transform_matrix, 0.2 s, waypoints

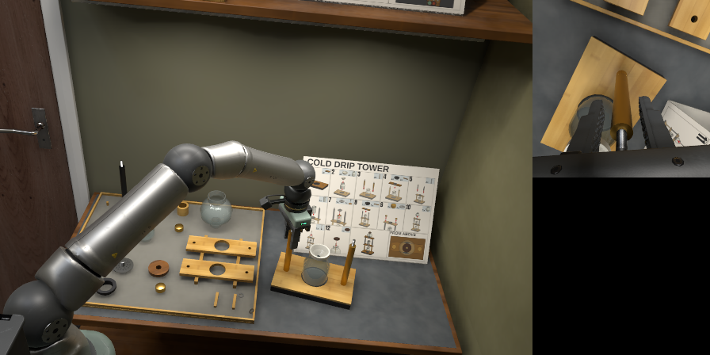R 521 -476 928, 0 0 -100, 92 40 0, 34. Base. Camera -553 -370 1910, 81 -2 -59, 4 -100 8
matrix: -0.402 0.916 -0.002 0.521 0.916 0.402 -0.002 -0.476 -0.001 -0.002 -1.000 0.928; gripper: 0.034
base: 0.000 0.000 0.000

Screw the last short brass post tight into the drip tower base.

matrix: -0.404 0.915 -0.002 0.521 0.915 0.404 -0.002 -0.477 -0.001 -0.003 -1.000 0.928; gripper: 0.000
